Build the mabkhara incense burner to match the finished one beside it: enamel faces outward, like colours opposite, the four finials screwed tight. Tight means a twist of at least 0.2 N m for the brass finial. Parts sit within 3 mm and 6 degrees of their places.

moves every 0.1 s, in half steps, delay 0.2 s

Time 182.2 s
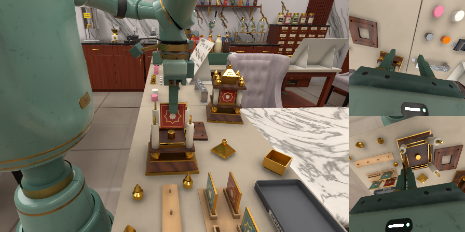C526 R500553359500600500494500600004e503471292 L509549464500600500500500600059e441487487

R498532499
R498524499
R498516499
R498508499
hold
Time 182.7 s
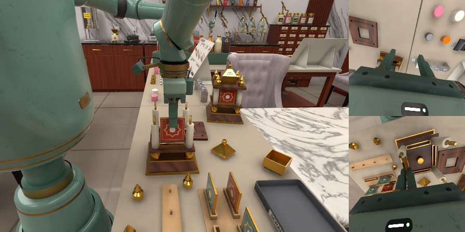C526 R500562359500600500494500600004e503476293 L509549464500600500500500600059e441487487

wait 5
R498498499
hold
hold
hold
hold
R500500500
R500504500
R499506502
R499506502
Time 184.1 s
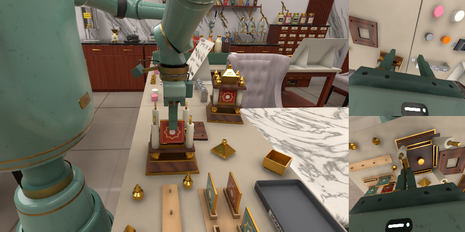C526 R500563359500600500494500600004e503477293 L509549464500600500500500600059e441487487

R498506499
R498506499
R500506500
R500504500
R500504500
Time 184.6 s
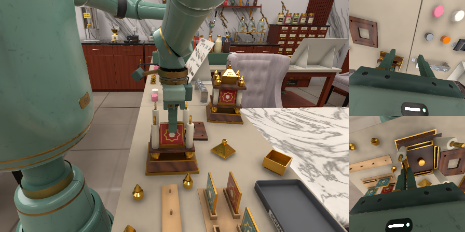C526 R500565359500600500494500600004e503478294 L509549464500600500500500600059e441487487

hold
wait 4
R500500500
R498502499
R497502501
R497502501
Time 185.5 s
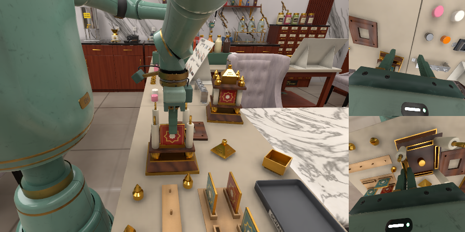C526 R500566359500600500494500600004e503479294 L509549464500600500500500600059e441487487

R500498500
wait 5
R498500499500500500518
hold
hold
hold
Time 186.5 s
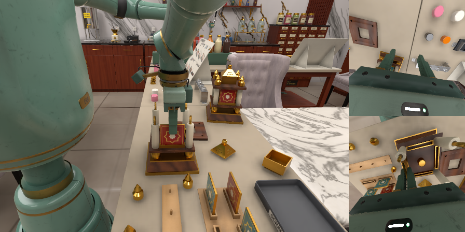C526 R500566359500600500494500600023e503479294 L509549464500600500500500600059e441487487

hold
hold
R500488500
R500476500
R500458500
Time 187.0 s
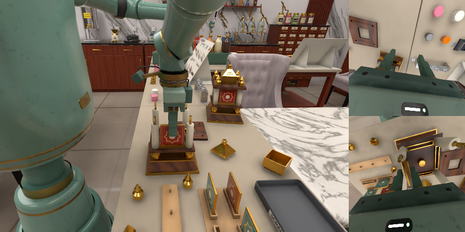C526 R500566359500600500494500600022e503478294 L509549464500600500500500600059e441487487

R500444500500500500505
R499438497
R503442495500504500500
R509462487500518500497
R511482479500528500500
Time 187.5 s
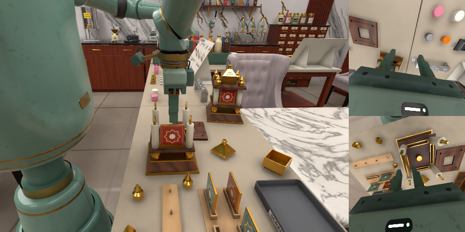C526 R500552358500600500494500600027e503468291 L509549464500600500500500600059e441487487

R515496474499532502500
R519502472500534500500
R517504470500534500500
R515502469500534500500
R515502469500532500500
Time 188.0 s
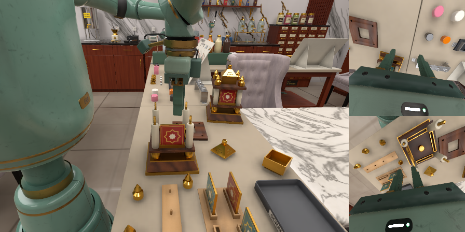C526 R504549352500600500522500598024e502468284 L509549464500600500500500600059e441487487

R515502469500532500500
R514504471500532500500
R514504471500534500500
R517504470500534500500
R518506473500532500500
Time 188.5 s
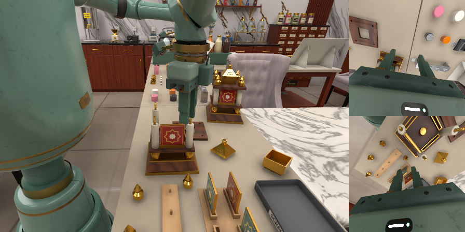C526 R509550344500600500552500586024e501470275 L509549464500600500500500600059e441487487

R517512478500532500500
R515520481500534500500
R515524481498534499500
R513524480498532499500
R513526480500532500500
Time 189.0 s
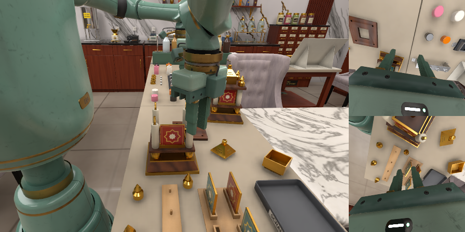C526 R514553337500600500576500565024e500474271 L509549464500600500500500600059e441487487

R515528481500534500500
R515528481500532500500
R515526481501532498500
R515528481501532498500
R515530481500534500500
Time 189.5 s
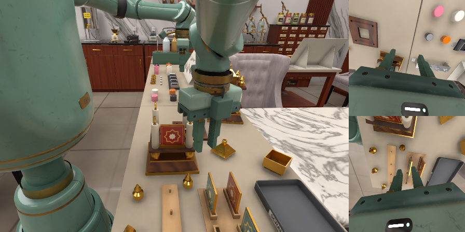C526 R518561332499600500593500538024e498480267 L509549464500600500500500600059e441487487

R512530482500534500500
R509530482500530500500
R506536487500518500500
R501542491500508500500
R501532496
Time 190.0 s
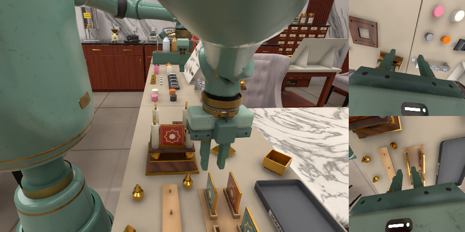C526 R522570327499600500600501508024e497487265 L509549464500600500500500600059e441487487

R500518500
R500508500
hold
hold
R500504500
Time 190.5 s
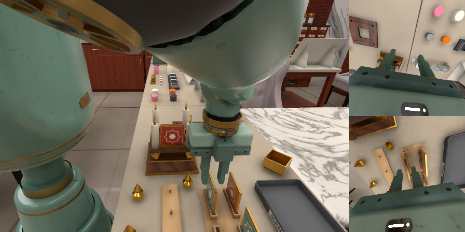C526 R522576326499600500600501506024e497490266 L509549464500600500500500600059e441487487

R500512500
R500524500
R501532498
R501526498
R500514500
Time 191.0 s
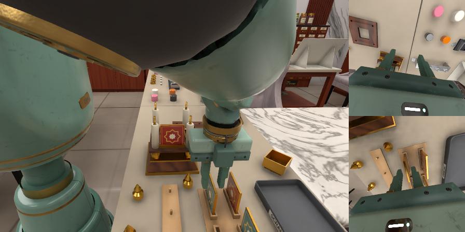C526 R522582326499600500600501507024e496493267 L509549464500600500500500600059e441487487

R500506500
hold
hold
R498498499501500498494
hold
R500500500500500500494
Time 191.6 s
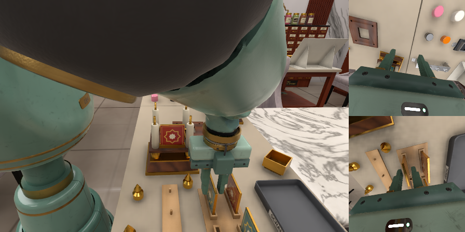C526 R522584326500600500600500507024e496494268 L509549464500600500500500600059e441487487

R500500500
R499498502500500500495
R498498499
R498500499500500500497
hold
